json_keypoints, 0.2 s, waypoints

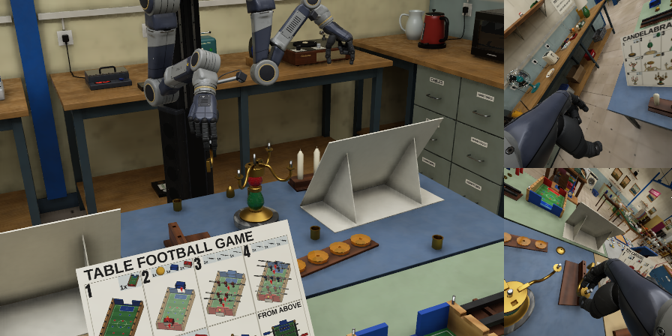R 396 -311 270, 3 -3 -100, 69 -72 4, 15, tips 15 31 124, 25 60 125, 6 62 126, -10 42 56, -22 42 51. L 300 401 367, 1 0 -100, -88 -47 -1, 43, tips 15 -7 124, 15 -87 126, 6 -44 74, -10 -40 66, -21 -39 60. Base. Camera 1516 -1253 811, -66 64 -39, 71 71 -3
{"right": {"points": [392.6, -306.9, 389.5, 384.3, -298.1, 268.9, 408.5, -323.3, 270.5], "thumb": [14.9, 30.7, 124.0], "index": [24.5, 59.7, 125.1], "middle": [5.7, 61.6, 125.7], "ring": [-10.3, 42.2, 56.3], "little": [-21.8, 41.7, 50.9]}, "left": {"points": [299.6, 401.2, 487.4, 272.7, 386.3, 367.2, 328.2, 415.9, 367.6], "thumb": [14.9, -7.2, 124.2], "index": [14.9, -86.6, 125.8], "middle": [6.2, -43.6, 74.2], "ring": [-9.8, -40.3, 66.3], "little": [-21.1, -38.8, 59.5]}, "base": [0.0, 0.0, 0.000]}

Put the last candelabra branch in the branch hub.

{"right": {"points": [395.4, -307.4, 388.7, 391.9, -303.9, 268.3, 406.1, -318.7, 269.2], "thumb": [17.8, 54.9, 115.0], "index": [21.7, 47.8, 120.5], "middle": [5.5, 48.4, 119.7], "ring": [-10.6, 42.2, 56.2], "little": [-21.1, 40.8, 51.6]}, "left": {"points": [302.8, 400.3, 486.8, 275.8, 385.4, 366.7, 331.3, 415.0, 367.0], "thumb": [14.9, -6.9, 124.3], "index": [14.9, -86.8, 125.8], "middle": [6.2, -43.6, 74.3], "ring": [-9.9, -40.3, 66.3], "little": [-20.8, -38.9, 59.6]}}
